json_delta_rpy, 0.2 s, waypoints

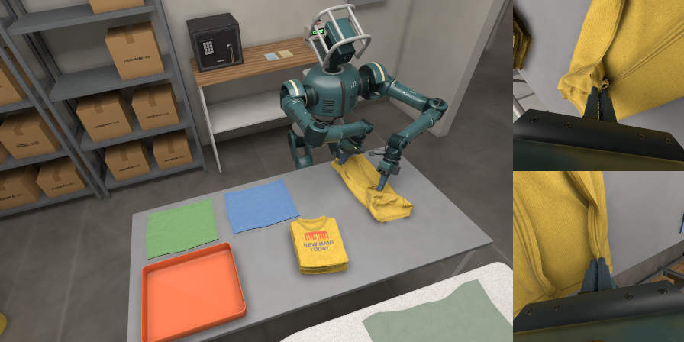R 284 -47 829, 0 -44 -90, 2 -90 44, 3. L 510 19 845, 32 -41 -85, -36 78 -51, 4. Base. Camera 1247 -665 1818, -72 14 -68, 27 96 -9

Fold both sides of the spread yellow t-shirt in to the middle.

{"right": {"position": {"x": -0.9, "y": 3.2, "z": 0.8}, "rotation": {"roll": -0.2, "pitch": -0.4, "yaw": 0.0}, "grip": 0.00}, "left": {"position": {"x": -2.0, "y": 7.5, "z": -2.1}, "rotation": {"roll": -0.2, "pitch": 0.6, "yaw": 0.0}, "grip": 0.00}}
